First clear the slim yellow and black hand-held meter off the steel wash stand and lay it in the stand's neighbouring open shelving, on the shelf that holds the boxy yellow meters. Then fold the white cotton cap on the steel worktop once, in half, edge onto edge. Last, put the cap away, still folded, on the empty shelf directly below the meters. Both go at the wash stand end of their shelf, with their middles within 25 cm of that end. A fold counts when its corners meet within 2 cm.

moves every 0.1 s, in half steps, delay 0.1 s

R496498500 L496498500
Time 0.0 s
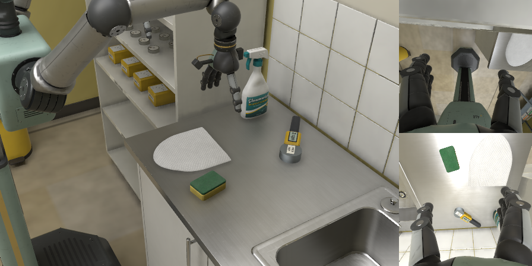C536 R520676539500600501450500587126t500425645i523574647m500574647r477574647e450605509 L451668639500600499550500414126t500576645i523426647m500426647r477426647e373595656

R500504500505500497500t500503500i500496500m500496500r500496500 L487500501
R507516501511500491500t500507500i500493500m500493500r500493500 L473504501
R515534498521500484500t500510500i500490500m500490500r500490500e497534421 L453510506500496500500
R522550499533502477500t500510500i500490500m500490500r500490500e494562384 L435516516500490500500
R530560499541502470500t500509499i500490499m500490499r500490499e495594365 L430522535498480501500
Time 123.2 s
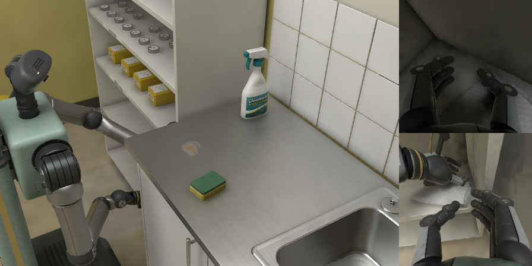C536 R470858631584532544545506411019t500481645i523519646m500517647r477517647e399828526 L508868656582555485461534414043t500531645i523470647m500470647r477470647e384792683

R507508528502512483500t500505500i500496500m500495500r500495500 L506498499499530498500t500501500
R507512524502512483500t500505500i500496500m500496500r500496500 L505498497501528497500
R508512518500510484500i500496500r500497500 L505498497501524497500
R504508511500508488500i500496500 L503498498500518500500
R502506508501504493500t500503499i500499500m500498499r500498499 L503496501500512500500
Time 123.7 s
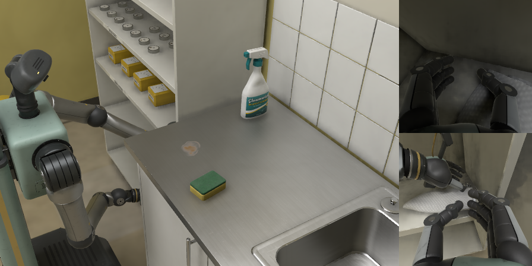C536 R472861639592517534535501406006t500487645i523513646m500511647r477511647e396827544 L510868655576553463441535427044t500532645i523470647m500470647r477470647e390788680

R502502503500502496500t500501500i500498500m500499500r500499500 L500496500500506500500
hold
hold
Lt500499500
hold
hold
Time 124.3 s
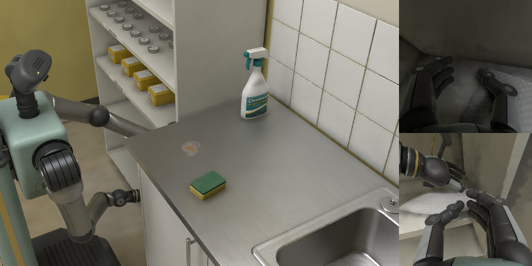C536 R473862640594514532532500405003t500489645i523510646m500510647r477510647e395826548 L510868655574553459437534431044t500532645i523470647m500470647r477470647e392787679

L501500497
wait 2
L500498500
Lt500501500
hold
R502500499 Lt500501499
R504502500
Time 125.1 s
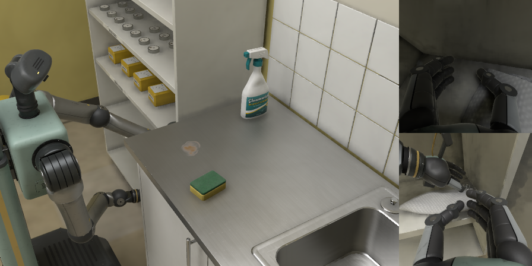C536 R473862640594514532532500405003t500489645i523510646m500510647r477510647e395826548 L510868655574553459437534431044t500532645i523470647m500470647r477470647e392787678

R506502503
R506502503
R505504502e512500505
R504506500e516500505
R502508499r500501500e512498505
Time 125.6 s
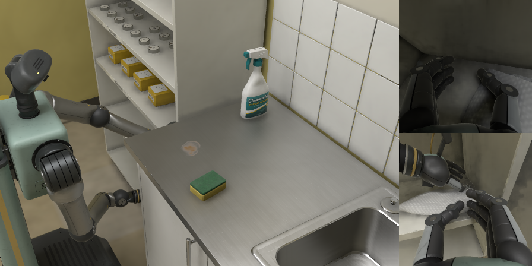C536 R474863640594514532532500405003t500489645i523510646m500510647r477510647e396826550 L510868655574553459437534431044t500532644i523470647m500470647r477470647e392787678

R500508500e510498506 Lt500500501
R500508500e510498506
R502508499e511496507
R502510499e510496506
R499498498e496502498
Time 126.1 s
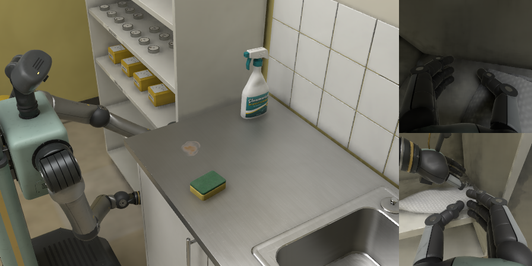C536 R474866641594514532532500405003t500489645i523510646m500510647r477510646e399825551 L510868655574553459437534431044t500532645i523470647m500470647r477470647e392787678

hold
hold
hold
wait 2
R503498501
R507496501
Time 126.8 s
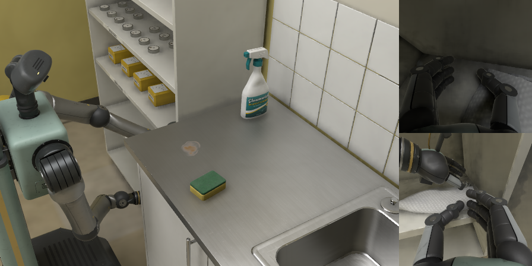C536 R474865641594514532532500405003t500489645i523510646m500510647r477510646e399826551 L510868655574553459437534431044t500532645i523470647m500470647r477470647e392787678

R511496503
R511496503
R512496505 Lt500500499
R515496506e518496508
R516498505
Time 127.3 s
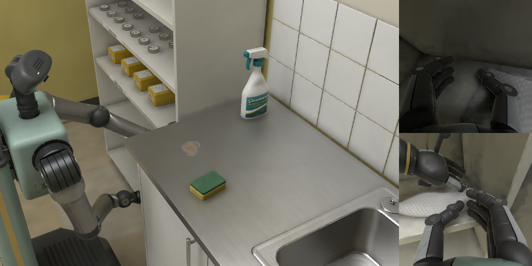C536 R477865642594514532532500405003t500489645i523510646m500510647r477510646e400825552 L510868655574553459437534431043t500531645i523470647m500470647r477470647e392787678

R515498503
R514498504
R514498504e517494509
R512498505e520494507
R510498501e517496506 Lt500501501
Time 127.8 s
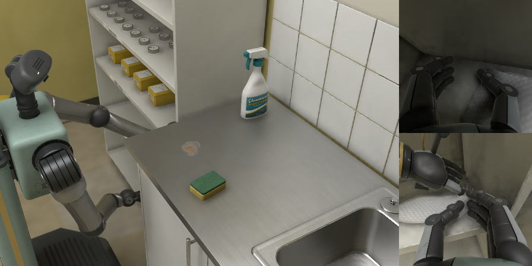C536 R481865643594514532532500405003t500489645i523510646m500510647r477510646e404824554 L511868655574553459437534431043t500531644i523470647m500470647r477470647e392787678

Rr500501501
R502498499
hold
Rr500501500
Lt500502500
Re511498503
Re518496504
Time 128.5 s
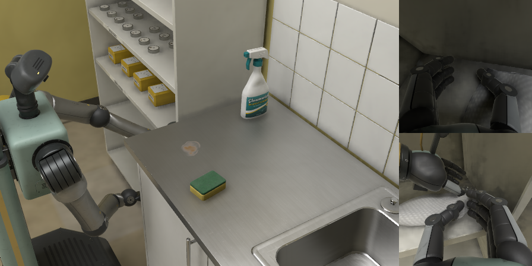C536 R482865643594514532532500405003t500489645i523510646m500510647r477510647e406824554 L511868655574553459437534431043t500531645i523470647m500470647r477470647e392787678

Re521496504
R503498501
R508500502
R512498505501502502500
R513498507e513492518
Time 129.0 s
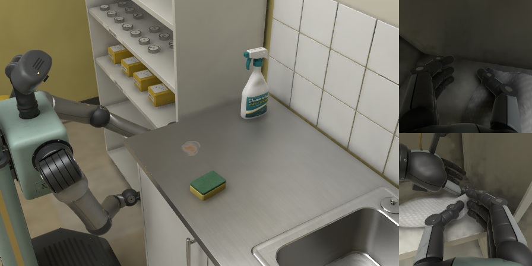C536 R483865644594514532532500405003t500489645i523510646m500510647r477510646e410823555 L511868655574553459437534431044t500532645i523470647m500470647r477470647e392787678

R513498507502502499500e517490518
R512498505e513492515
R508498502t500499500
hold
Rm500501500
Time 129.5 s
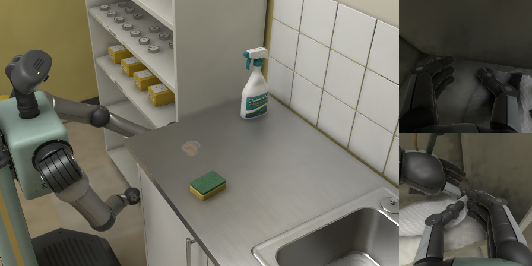C536 R486865645594514531531501405004t500488645i523510646m500510646r477510647e413821558 L511868655574553459437534431044t500532645i523470647m500470647r477470647e392787678

Lt500501500
Rt500498501i500501501m500502500r500502501
R499496498t500494500i500504500m500506500r500506500
R496496498t500489500i500508500m500510500r500511500
R494494497t500485500i500510500m500514500r500515500
R490494494497500499500t500484500i500510500m500516500r500517500
R484496493t500493500i500507500m500510500r500514500
R479496491t500498500m500502500
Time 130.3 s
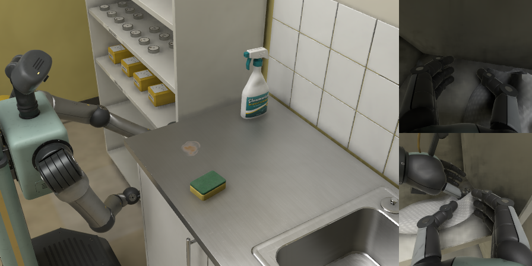C536 R484864644594514530531500405034t500474645i523521647m500525646r477526646e412822557 L511868655574553459437534431044t500532645i523470647m500470647r477470647e392787678

R476496490t500502500m500497500r500498500
R475496489r500494500
R474496490500498500500
R474496490r500496500e482508480
R474494487501498502500e478510473
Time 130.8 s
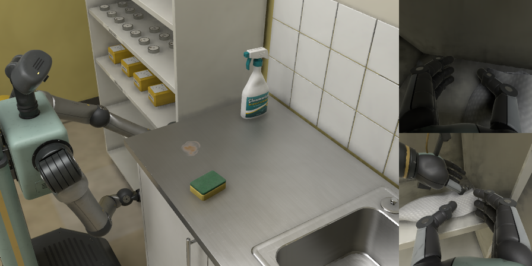C536 R478863642594514531532499405032t500474645i523524647m500524646r477525646e410823553 L511868655574553459437534431044t500532645i523470647m500470647r477470647e392787678

R473492485501496506500e479512463
R473486481501492511500e484514443
R474480474502488515500e486514423
R479480466499486519500e499510413
R487484461497484520500
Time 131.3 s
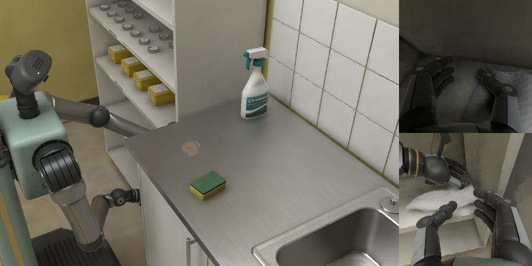C536 R471860636589524538539504408032t500474645i523524647m500524646r477524646e405827540 L510868655574553459437534431044t500532645i523470647m500470647r477470647e392787678

R496490456496484518500
R503494452496484518500
R504496459497488515500
R503496469497490511500
R502496483497494506500
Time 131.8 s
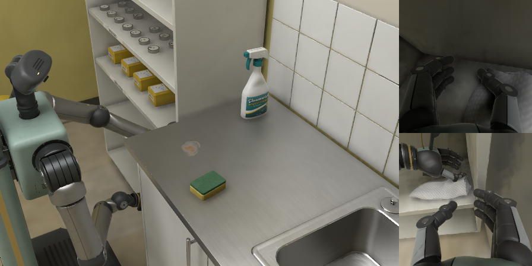C536 R470858625578539548550507414032t500474645i523524647m500524646r477524646e411826517 L511868655574553459437534431044t500532645i523470647m500470647r477470647e392787678

hold
hold
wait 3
R498500501
hold
hold
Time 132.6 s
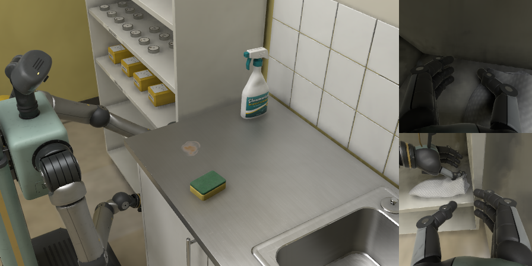C536 R470858624577541549551507414032t500474645i523524647m500524646r477524646e412825513 L511868655574553459437534431044t500532645i523470647m500470647r477470647e392787678

L497498499501498502500
L496498498502496503500
L496496498503492505500t500500501
L495496498504490507500
L494496497504492507500
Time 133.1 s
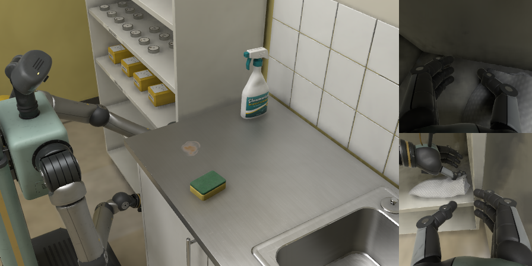C536 R470859624577541549551507414032t500474645i523524647m500524646r477524646e412825513 L510868655574556462438533429044t500532645i523470647m500470647r477470647e391787680

L493498495504492507500
L490498494504494507500t500500499
L488496495503494505500
L491496496502496503500
L493498495502496503500
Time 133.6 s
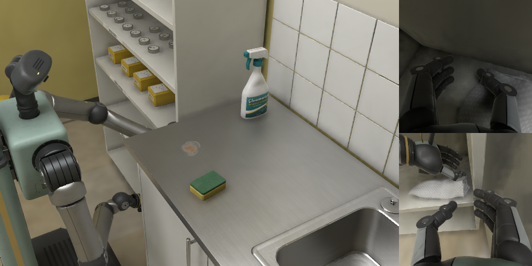C536 R470859624577541549551507414032t500474645i523524647m500524646r477524646e412825513 L508868654572562469441532426043t500531645i523470647m500470647r477470647e389786683

hold
hold
hold
hold
R499500507503502494500t500502500i500498500m500499500r500499500
R501504518505504488500t500505500i500495500m500496500r500496500
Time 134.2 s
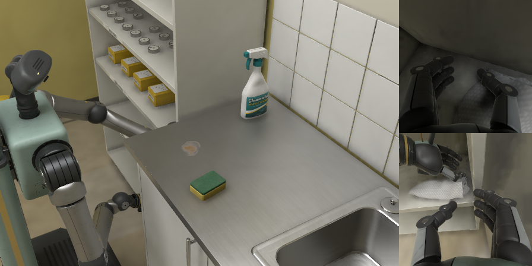C536 R470859624577541549551507414032t500474645i523524647m500524646r477524646e412825513 L507868654572563471442531425043t500531645i523470647m500470647r477470647e389786683

R501508527506508483500
R503510533508510477500t500505500i500495500m500496500r500496500e484510564
R504512532507512475500t500505500i500495500m500496500r500496500e485506571 Lt500501501
R507514528505512476500t500505500i500495500m500496500r500496500
R509516525504510475500t500505500i500495500m500496500r500496500
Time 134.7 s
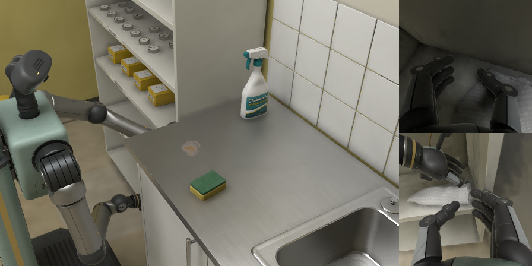C536 R471861631586524545545504411022t500480645i523518647m500519646r477519646e408827527 L507868654572563471442531425044t500532645i523470647m500470647r477470647e389786683

R509514520503510477500t500505500i500495500m500496500r500496500
R509510516503506485500t500505500i500495500m500496500r500496500
R511504512t500504500m500496500r500496500
R513502507m500496500r500496500
R513500507500502500500t500502499m500499500r500499500
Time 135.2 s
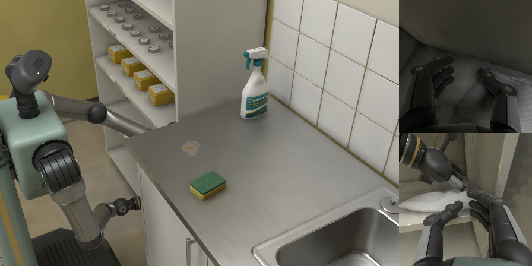C536 R474864637592508539539500408009t500487645i523511647m500514646r477514646e404827542 L507868654572563471442531425044t500532645i523470647m500470647r477470647e389786683

R510500506t500506498i500497499m500498499r500498499 Lt500500499
R505498504t500501500i500500499m500498500r500498500
R503498501t500502499i500498499m500499500r500499500
Rt500505498i500497499m500497499r500497499
Rt500498501i500501501m500499501r500499501
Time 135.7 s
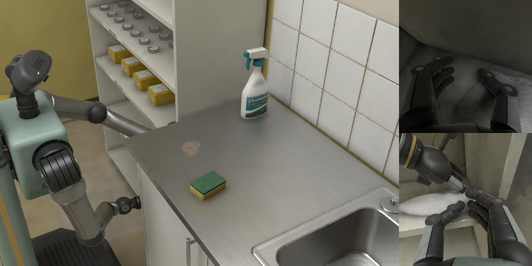C536 R477865638592508539539500408003t500490644i523509646m500511646r477511646e405826544 L507868654572563471442531425044t500532645i523470647m500470647r477470647e389786683

Rm500500501
Rr500500501
L496498498
L494498497
L492498498
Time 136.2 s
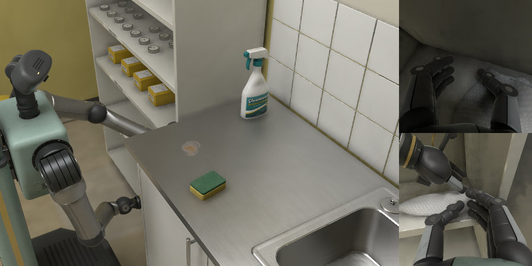C536 R477865638592508539539500408004t500489645i523509647m500510647r477510647e405826544 L507868653572563471442531425044t500532645i523470647m500470647r477470647e389786684

L492498498
L491498496t500501501
L490498494
L490498494
L490498494
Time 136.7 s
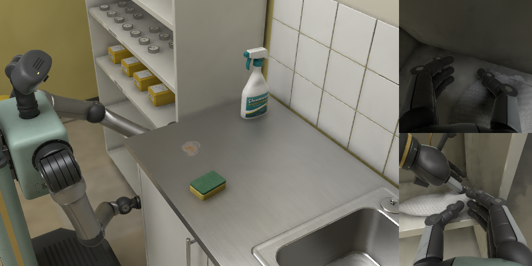C536 R477865638592508539539500408004t500489645i523509647m500510647r477510647e405826544 L505868653572563471442531425044t500532645i523470647m500470647r477470647e387786685

L491500496
hold
L496498498
hold
Rr500501500
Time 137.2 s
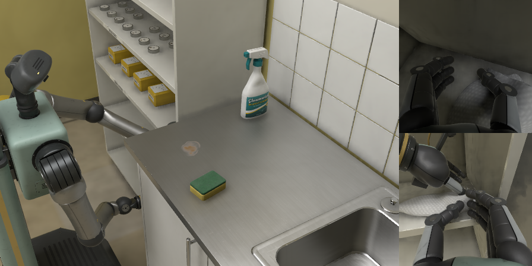C536 R477865638592508539539500408004t500489645i523509647m500510647r477510647e405826544 L503868652572563471442531425044t500532645i523470647m500470647r477470647e385786686

hold
Rt500498500i500502500m500501500r500502500 Lt500500499
R497498499t500495500i500506500m500505500r500506500
R495498496t500492500i500509500m500508500r500511500
R492498493t500489500i500511500m500511500r500515499 Lt500501500
R489498493t500489500i500510500m500510500r500516499
R489498493500498500500r500508500
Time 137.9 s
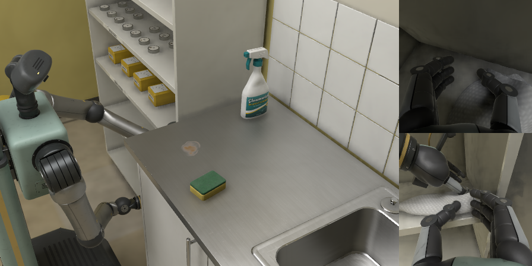C536 R475865637592508539539500408021t500480645i523519647m500519647r477521646e404827544 L503868652572563471442531425043t500531645i523470647m500470647r477470647e385786686

R489496493t500496500r500501501
R489494488499498507500r500497501 Lt500501500
R487488482499494514500
R486482476497490523500
R488480470494488526500e529498422
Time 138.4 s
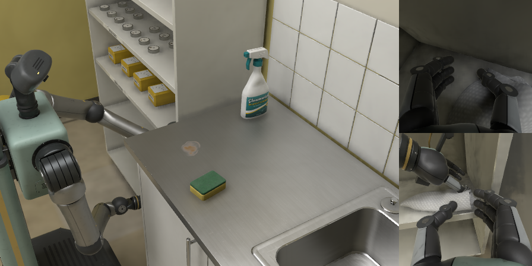C536 R472863634589516542542502409031t500475645i523524647m500524647r477524647e404827536 L503868652572563471442531425044t500532645i523470647m500470647r477470647e385786686

R491480464493488529500e534492419
R494482462492488527500
R497486467493488520500 Lt500501501
R498492476496492514500
R499494487498496508500
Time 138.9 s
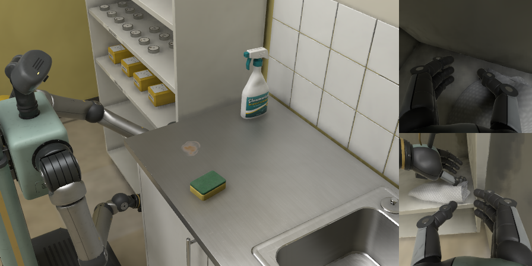C536 R470859625578538549551507414031t500475645i523524647m500524647r477524647e412825516 L503868652572563471442531425044t500532645i523470647m500470647r477470647e385786686

R500496496
hold
hold
R497506506500500500500
R494514515498500504500
R492524523495500507500 Lt500500499
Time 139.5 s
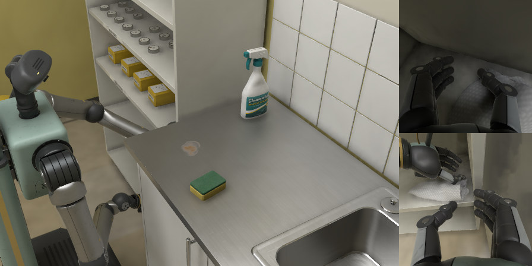C536 R470859624576541550552507415031t500475645i523524647m500524647r477524647e413825513 L503868652572563471442531425044t500532645i523470647m500470647r477470647e385786686

R490530526496502509500
R487532530496502509500
R487532530494500510500e497504536
R494530526495500507500e503502530
R497526523
